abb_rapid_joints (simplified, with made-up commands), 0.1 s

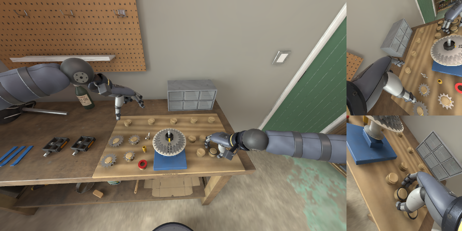R joints 101 62 -122 127 52 -38 47, 458 -183 39, 2 1 -100, 81 58 2, 54, tips 15 13 124, 24 81 125, 6 82 125, -10 40 66, -22 39 60. L joints 117 60 -106 111 98 -56 12, 521 201 227, 1 0 -100, -77 64 0, 96, tips 15 12 123, 24 -105 124, 6 -107 125, -10 -40 66, -21 -39 59. Torso joints 704. Base. Camera 135 3 543, 75 3 -66, 3 -100 0
T_ROB_R: MoveAbsJ [101.3,62.4,-122.4,126.6,51.5,-38.2,47.2], v10, fine, tool0;
T_ROB_R: g_MoveTo 53.8;
T_ROB_R: Set_thumb [15.0,12.6,124.1];
T_ROB_R: Set_index [23.7,80.9,125.1];
T_ROB_R: Set_middle [6.3,81.8,125.2];
T_ROB_R: Set_ring [-9.9,40.2,65.9];
T_ROB_R: Set_little [-21.6,39.2,59.8];
T_ROB_L: MoveAbsJ [117.0,60.2,-105.5,111.2,97.7,-56.2,11.6], v10, fine, tool0;
T_ROB_L: g_MoveTo 96.0;
T_ROB_L: Set_thumb [15.0,12.0,122.9];
T_ROB_L: Set_index [24.0,-105.4,124.4];
T_ROB_L: Set_middle [6.1,-106.7,125.2];
T_ROB_L: Set_ring [-9.9,-40.1,65.9];
T_ROB_L: Set_little [-21.3,-39.1,59.5];
Set_torso [703.7];
Set_base [0.0,0.0,0.0];

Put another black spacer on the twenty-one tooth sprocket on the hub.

T_ROB_R: MoveAbsJ [101.1,62.3,-122.4,126.4,51.4,-38.1,47.2], v10, fine, tool0;
T_ROB_R: g_MoveTo 49.1;
T_ROB_R: Set_thumb [15.0,16.1,124.1];
T_ROB_R: Set_index [23.7,77.4,125.1];
T_ROB_R: Set_middle [6.3,78.3,125.2];
T_ROB_R: Set_ring [-9.9,40.3,65.7];
T_ROB_R: Set_little [-21.4,39.2,59.9];
T_ROB_L: Set_thumb [15.0,12.1,122.9];
T_ROB_L: Set_index [24.1,-105.5,124.5];
T_ROB_L: Set_middle [6.2,-105.9,125.9];
T_ROB_L: Set_ring [-9.8,-40.3,66.5];
T_ROB_L: Set_little [-21.0,-39.1,60.2];
